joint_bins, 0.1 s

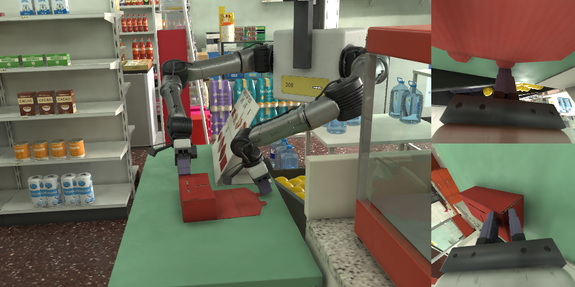R joints 84 36 -112 91 74 -22 103, 619 -104 929, 43 55 -72, -44 -57 -70, 23. L joints 84 20 -114 90 97 -82 31, 464 106 879, -30 23 -93, -61 -80 0, 0. Torso joints 377. Base. Camera 1432 852 1412, -68 -67 -29, -70 72 -4

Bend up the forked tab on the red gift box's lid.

128 128 128 128 129 128 127 57 128 128 128 127 128 127 128 1 128 128 128 128
